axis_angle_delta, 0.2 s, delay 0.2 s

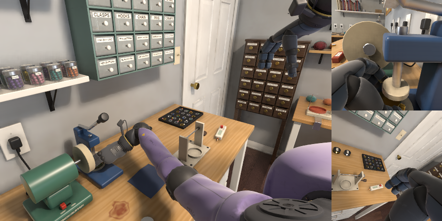R 408 69 1284, 0 0 -100, 100 0 0, 83, tips 17 -11 104, 26 92 107, 7 92 107. L 587 591 910, 30 65 -70, 85 -52 -12, 34, tips 18 -16 106, 26 -65 106, 7 -65 106. Camera -20 408 1377, 90 -12 -41, -14 -99 0

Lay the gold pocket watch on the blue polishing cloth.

right position: 0.0 0.0 0.0; rotation: 0.76 -0.65 -0.05 0.1
left position: -1.9 -4.3 0.7; rotation: 0.80 0.26 0.54 0.1; gripper: 1.9; thumb: -0.1 -2.0 -0.5; index: 0.0 1.5 -0.4; middle: 0.0 0.9 -0.2
